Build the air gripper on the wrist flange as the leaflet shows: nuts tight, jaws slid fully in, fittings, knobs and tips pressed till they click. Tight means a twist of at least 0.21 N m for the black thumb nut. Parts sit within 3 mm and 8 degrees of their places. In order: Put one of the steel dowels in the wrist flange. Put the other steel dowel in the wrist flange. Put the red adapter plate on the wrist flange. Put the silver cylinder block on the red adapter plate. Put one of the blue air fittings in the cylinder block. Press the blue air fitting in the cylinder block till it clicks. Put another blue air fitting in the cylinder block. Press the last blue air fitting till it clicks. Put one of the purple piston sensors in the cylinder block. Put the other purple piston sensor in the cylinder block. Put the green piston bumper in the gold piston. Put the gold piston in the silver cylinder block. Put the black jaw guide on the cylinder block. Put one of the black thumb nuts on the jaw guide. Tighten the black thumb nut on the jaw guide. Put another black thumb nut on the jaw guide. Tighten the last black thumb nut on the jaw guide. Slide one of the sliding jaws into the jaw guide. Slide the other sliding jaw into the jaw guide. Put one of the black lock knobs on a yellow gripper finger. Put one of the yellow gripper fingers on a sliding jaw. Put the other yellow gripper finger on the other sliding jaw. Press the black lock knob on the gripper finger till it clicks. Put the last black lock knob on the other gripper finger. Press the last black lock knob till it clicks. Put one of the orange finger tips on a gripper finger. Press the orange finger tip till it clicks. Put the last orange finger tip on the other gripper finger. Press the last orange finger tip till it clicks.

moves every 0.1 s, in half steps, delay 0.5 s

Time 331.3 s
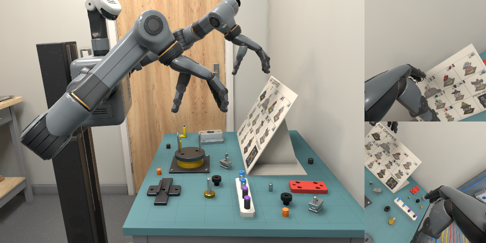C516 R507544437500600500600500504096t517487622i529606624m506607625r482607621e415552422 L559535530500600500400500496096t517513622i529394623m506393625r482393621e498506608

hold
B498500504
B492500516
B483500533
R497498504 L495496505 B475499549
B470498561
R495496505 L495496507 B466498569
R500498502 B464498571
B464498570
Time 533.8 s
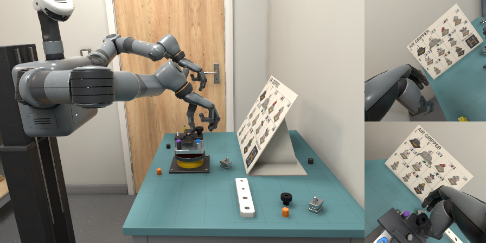C516 R512580508498600500600502509044t516513624i526574625m506574624r487540567e449524424 L508558584500600500401500510041t517482624i526424625m506424625r487460566e413508645

R489500473
R508502471 L502502498
R514504462t500499500
R511502455m500495499
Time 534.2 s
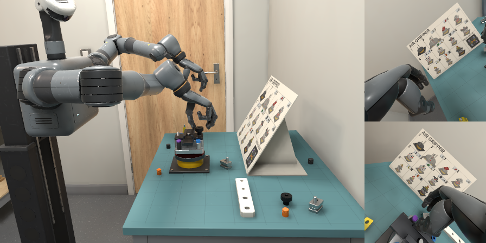C516 R505580513498600500600502509035t519523623i526574625m506574624r487540567e449525424 L509558584500600500400500510041t517482624i526424625m506424625r487460566e413508645

R502502462m500491498 L498496491
Rm500489498
Rm500490498
R495500503i499493499m500491498 L497500505
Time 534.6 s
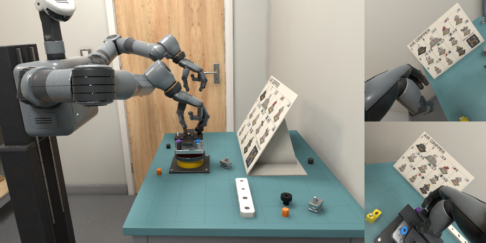C516 R503579511499600500599501511040t517520623i526574625m506579625r487540567e446523420 L509558585500600500400500510041t517482624i526424625m506424625r487460566e413508645

Ri499492499
Ri499491499m500491498
R493500496i499491499
R493500484i499490499 L496498501
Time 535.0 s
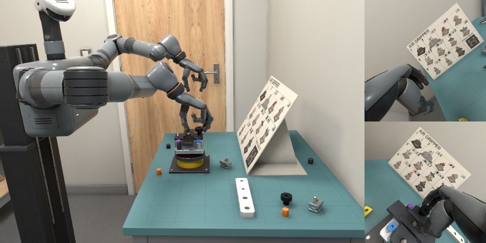C516 R505579504499600500600501509042t517520623i527580625m506577625r487540567e444523418 L509558584500600500401500510041t517482624i526424625m506424625r487460566e414508645

R491500476i499489499m500492498
R486500471 L495496497
R486502469i499486498m500501500
R494502468i499484498m500505501
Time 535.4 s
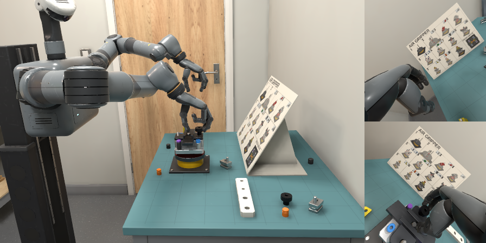C516 R505579504499600500600501509041t517520623i526578625m506575625r487540567e444523418 L509558584500600500401500510041t517482624i526424625m506424625r487460566e414508645

R519500486i499485497m500506501
R555500513i500495499
R561500531i501506501e540500537
R536500534i501509502
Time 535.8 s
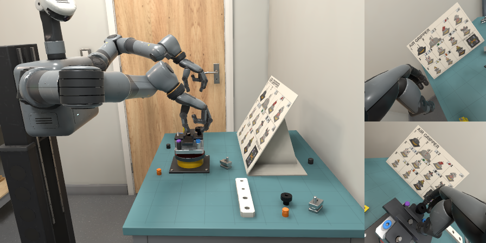C516 R505579500499600500600501509038t517519623i527580625m506567623r487540567e440523414 L509558584500600500400500510041t517482624i526424625m506424625r487460566e413508645

R505500527
R485498525
R485498532t505504500
R503498537t506504501 L501502506
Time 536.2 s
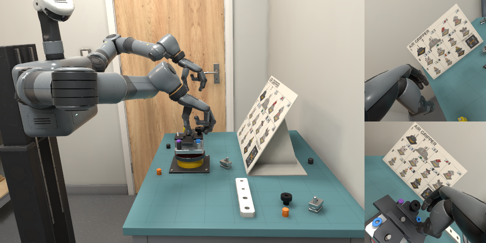C516 R511580499498600500600502509033t517519623i525565623m506573624r487540567e443523418 L508558584500600500401500510041t517482624i526424625m506424625r487460566e413508645

R511500537t506506500
R507500534t505510500
R482500527t503511499 L502500498
R444498517t500503500
